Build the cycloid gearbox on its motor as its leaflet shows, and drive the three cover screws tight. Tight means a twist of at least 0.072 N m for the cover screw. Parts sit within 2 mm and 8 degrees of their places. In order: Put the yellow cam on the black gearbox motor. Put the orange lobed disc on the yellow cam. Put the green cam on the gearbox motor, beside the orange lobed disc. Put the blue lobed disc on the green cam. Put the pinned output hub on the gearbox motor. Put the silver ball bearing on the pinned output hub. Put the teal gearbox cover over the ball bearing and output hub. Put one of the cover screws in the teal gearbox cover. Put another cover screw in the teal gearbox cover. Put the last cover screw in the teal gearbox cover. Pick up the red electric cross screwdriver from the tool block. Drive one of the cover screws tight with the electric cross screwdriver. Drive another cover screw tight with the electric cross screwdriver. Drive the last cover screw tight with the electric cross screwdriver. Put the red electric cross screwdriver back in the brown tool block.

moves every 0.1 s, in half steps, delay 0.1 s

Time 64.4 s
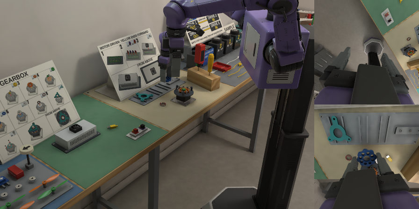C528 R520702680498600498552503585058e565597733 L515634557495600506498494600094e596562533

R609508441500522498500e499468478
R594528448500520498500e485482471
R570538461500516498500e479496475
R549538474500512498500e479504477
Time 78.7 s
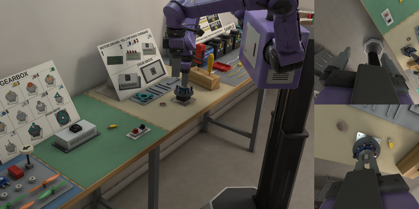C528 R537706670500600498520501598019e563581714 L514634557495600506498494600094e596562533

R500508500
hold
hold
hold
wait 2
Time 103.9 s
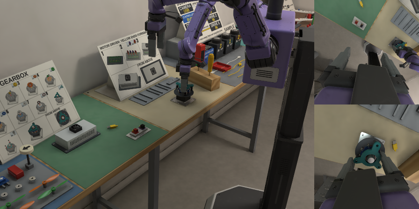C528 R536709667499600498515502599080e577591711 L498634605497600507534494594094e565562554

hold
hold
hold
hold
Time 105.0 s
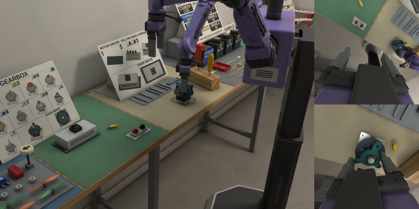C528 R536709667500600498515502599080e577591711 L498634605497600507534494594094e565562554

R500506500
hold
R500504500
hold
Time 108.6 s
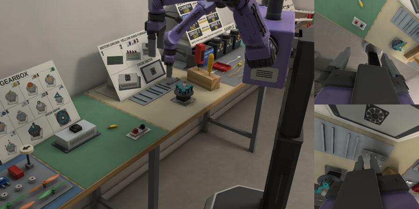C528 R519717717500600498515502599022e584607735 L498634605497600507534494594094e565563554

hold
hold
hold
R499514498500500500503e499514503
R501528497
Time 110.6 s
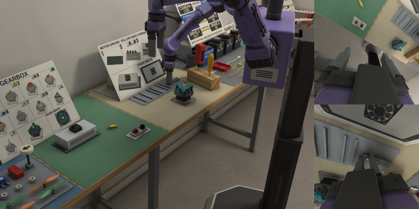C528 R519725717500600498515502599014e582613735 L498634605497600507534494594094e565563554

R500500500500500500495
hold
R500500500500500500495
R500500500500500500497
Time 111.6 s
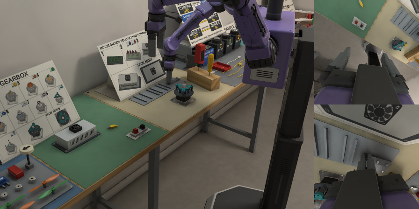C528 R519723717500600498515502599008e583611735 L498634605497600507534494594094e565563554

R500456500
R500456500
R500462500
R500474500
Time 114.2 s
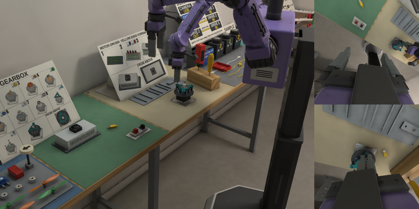C528 R527704677500600498515502599008e579593718 L498634605497600507534494594094e565562554

hold
hold
R501500502
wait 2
R502504499
R501508497
hold
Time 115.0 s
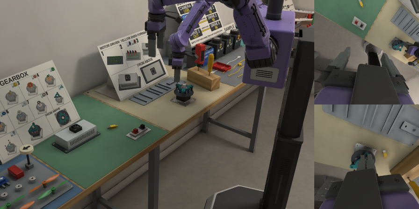C528 R527705677500600498515502599008e579593718 L498634605497600507534494594094e565562554

R500506500
hold
hold
hold
hold
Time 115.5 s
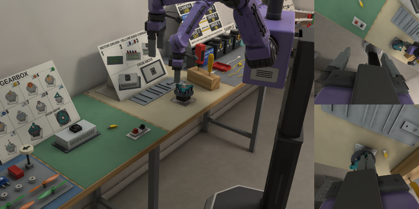C528 R527705677500600498515502599008e579593718 L498634605497600507534494594094e565562554

hold
R499506498
R499512498
R499512498
R500508500
R500504500
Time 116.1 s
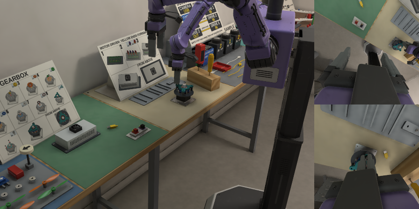C528 R527707677500600498515502599008e578594717 L498634605497600507534494594094e565562554

hold
hold
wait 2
R500502500
hold
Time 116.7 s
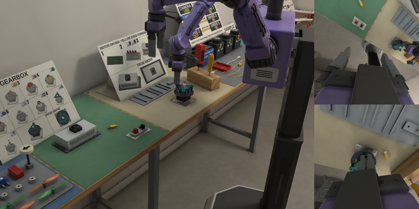C528 R527707677500600498515501599008e578594717 L498634605497600507534494594094e565562554

R501504502
R500504500498500501512
R500504500
R500502500500500500500
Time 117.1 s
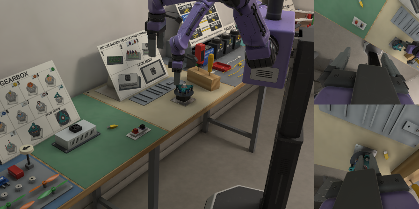C528 R527708677500600498515502599020e578595717 L498634605497600507534494594094e565562554

hold
R501496502
R499478509
R499458522
R498460558500500500505e532484546
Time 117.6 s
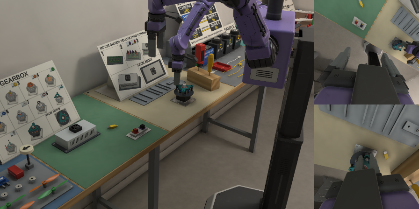C528 R527706678500600498515502599020e579593718 L498634605497600507534494594094e565562554

R497476598e539498567
R495502628e541516577
R493522644500500500497e538528576
R493536644e534536571
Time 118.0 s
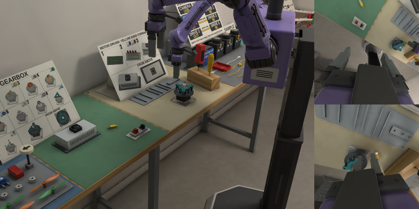C528 R526704695500600498515502599022e585594729 L498634605497600507534494594094e565563554

R494544639e530542564
R495550628e524546553
R497554617e519548544
R497550592
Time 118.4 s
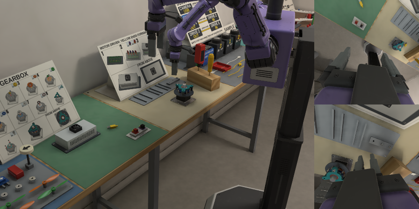C528 R525710713500600498515502599022e589601738 L498634605497600507534494594094e565562554

R497540566
R498530537
R499518517
hold
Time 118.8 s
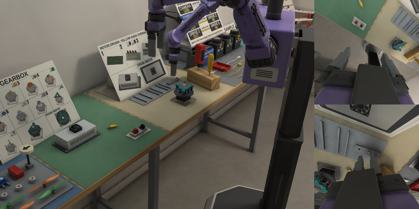C528 R525716724500600498515502599022e589606740 L498634605497600507534494594094e565562554

R500504500
hold
hold
hold
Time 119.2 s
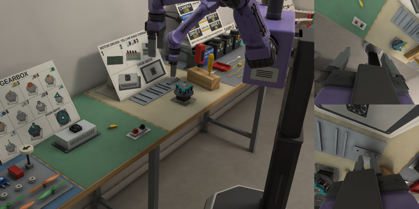C528 R525717724500600498515502599022e589606740 L498634605497600507534494594094e565562554

R500500500
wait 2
R498514501500500500503
R496530501
R498540501500500500495
R498540501
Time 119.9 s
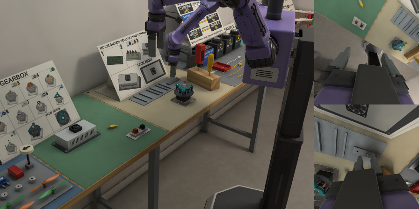C528 R524720724500600498515502599024e588608740 L498634605497600507534494594094e565562554

R500530500
R500518500
R500510500
hold
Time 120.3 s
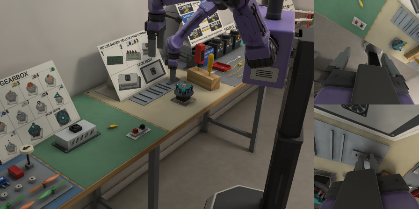C528 R524724724500600498515502599020e587611739 L498634605497600507534494594094e565562554

hold
hold
R500500500500500500493
hold
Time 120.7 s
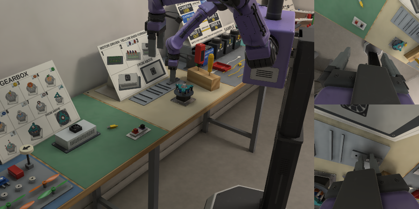C528 R524725724500600498515502599013e586611739 L498634605497600507534494594094e565562554

R500500500500500500494
R500500500500500500495
R500500500500500500497
hold
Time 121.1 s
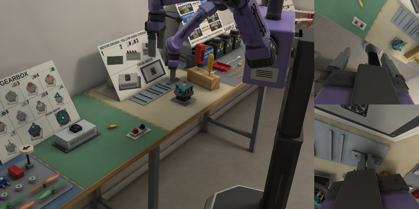C528 R524725724500600498515502599008e586611739 L498634605497600507534494594094e565562554

R500498500
R500490500500500500497
R500480500
R500466500e513484508
R501458502
R500456500
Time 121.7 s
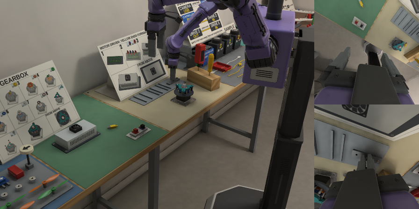C528 R524722724500600498515502599008e588609740 L498634605497600507534494594094e565563554

R500458500
R500470500
R500480500
hold
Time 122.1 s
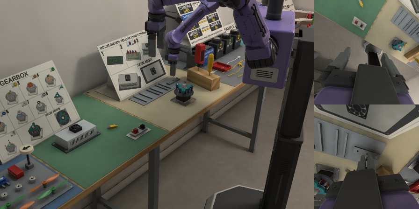C528 R524715724500600498515502599008e590605740 L498634605497600507534494594094e565563554

hold
hold
hold
R502482487
R503462472
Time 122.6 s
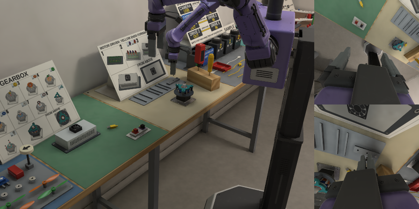C528 R524714724500600498515502599008e590605740 L498634605497600507534494594094e565563554

R507444441
R513434413e501448477
R516434391e497444467
R519438380e493446460
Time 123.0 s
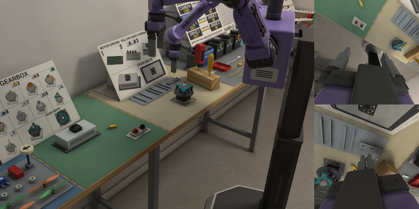C528 R525707715500600498515502599008e590597737 L498634605497600507534494594094e565562554

R521446375e485450450
R521454368e481454443
R522466366e474462435
R521478362e469470428
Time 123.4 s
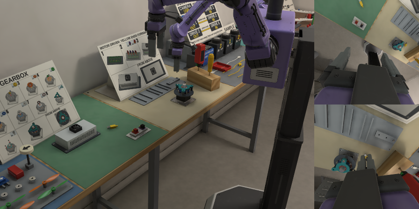C528 R529697693500600498515502599008e587589729 L498634605497600507534494594094e565562554

R523494361e464480424
R521508362e460490419
R521524373
R520536390
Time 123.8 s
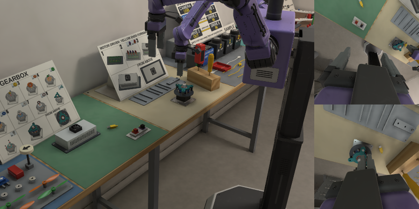C528 R532698672500600499515501599008e581587716 L498634605497600507534494594094e565562554

R514538417
R511534444
R504524469
R501516485
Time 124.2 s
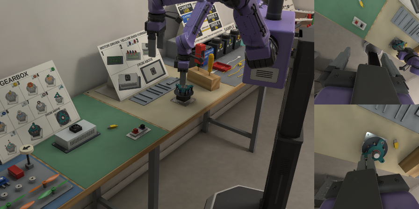C528 R534703660500600499515501599008e577589707 L498634605497600507534494594094e565562554

R501510496
hold
hold
hold
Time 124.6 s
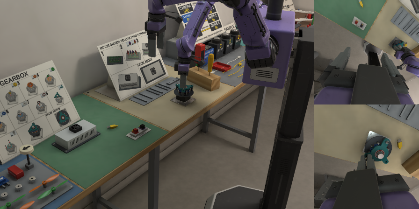C528 R534704660500600498515502599008e576590707 L498634605497600507534494594094e565562554

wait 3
R500504500
R501506497
R501508497
hold
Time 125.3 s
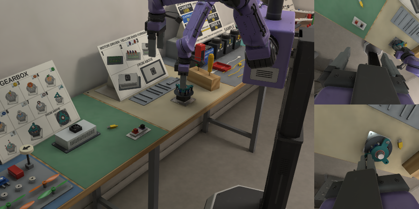C528 R534705660500600498515502599008e576590706 L498634605497600507534494594094e565563554

R500502500
hold
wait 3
R500506500
R498510501
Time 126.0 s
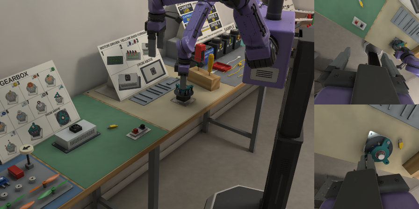C528 R534706660500600498515502599008e576590706 L498634605497600507534494594094e565563554

R498512501
hold
hold
hold
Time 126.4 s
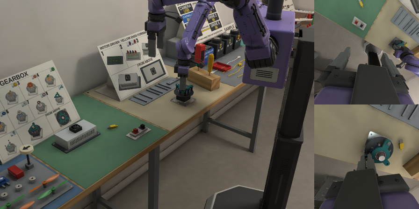C528 R534707660500600498515502599008e575591706 L498634605497600507534494594094e565563554

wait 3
R501502502
R501504502
R501506502
R500506500500500500512
R500504500
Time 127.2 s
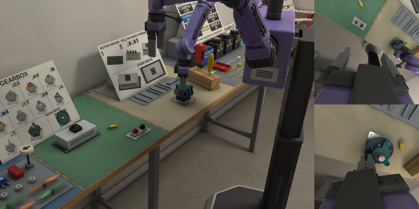C528 R534708660500600498515502599019e575592706 L498634605497600507534494594094e565563554

hold
hold
R501496502
R501474508500502500500e510488518
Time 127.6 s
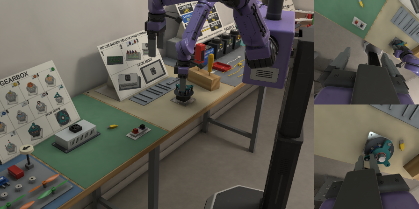C528 R534708660500600498515502599020e575592706 L498634605497600507534494594094e565563554

R499450523500506500500e523474532
R497440560500514500505e537466555
R496446601500522500500e548466573
R494464633500528500500e551476584
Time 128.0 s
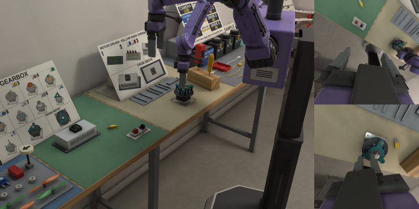C528 R533699670499600498523502597025e580587712 L498634605497600507534494594094e565562554

R493482650500528500497e552488586
R493498654500530500500e549502583
R493512654499530498500
R492522652500530500500
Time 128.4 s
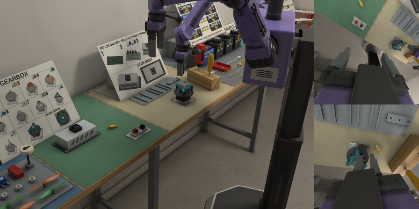C528 R532699691499600498536503593022e587587726 L498634605497600507534494594094e565563554

R492532651502530499500
R493544648502530499500e524538557
R495556641502530499500e518548555
R496566632502528499500
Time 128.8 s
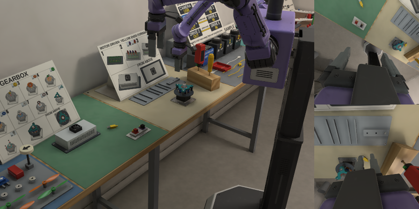C528 R530706717499600498552502585022e592592735 L498634605497600507534494594094e565563554

R497570617500526500500
R497562592500520500500
R498550564500516500500
R498534537
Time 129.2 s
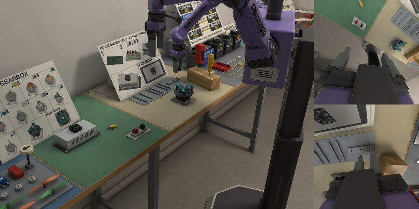C528 R530714730500600497561502579022e592600741 L498634605497600507534494594094e565563554

R499520517
hold
hold
R500502500
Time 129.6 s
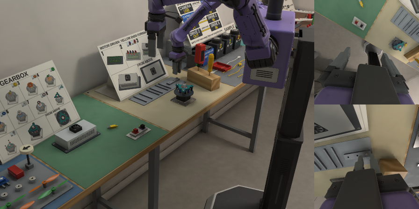C528 R530717732499600498562502578022e592602741 L498634605497600507534494594094e565563554

hold
hold
hold
R500514500501500502503
R500528500
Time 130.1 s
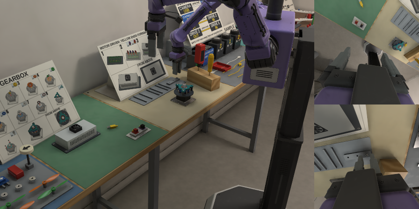C528 R530718732499600498562502578025e592602741 L498634605497600507534494594094e565563554

R500538500501500502495
R500538500
R500530500500500500500
hold
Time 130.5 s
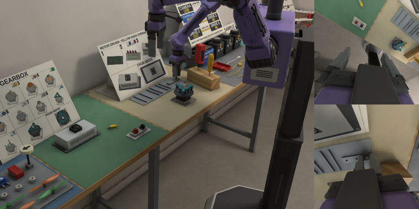C528 R530723732499600498563502578020e589605740 L498634605497600507534494594094e565563554

R499510498
R499504498
hold
hold
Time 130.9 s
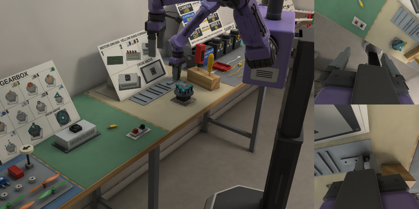C528 R530725732499600498563502578020e589606740 L498634605497600507534494594094e565563554

R500500500500500500493
hold
R502500499500500500494
R502500499500500500495
R500500500500500500497
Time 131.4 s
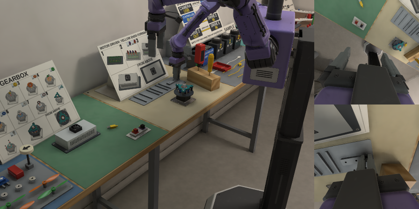C528 R530725732499600498562502578009e589606740 L498634605497600507534494594094e565563554

R500500500
R500498500500500500497
R500490500e506496504
R500480500e510488505
R500468500e513484506
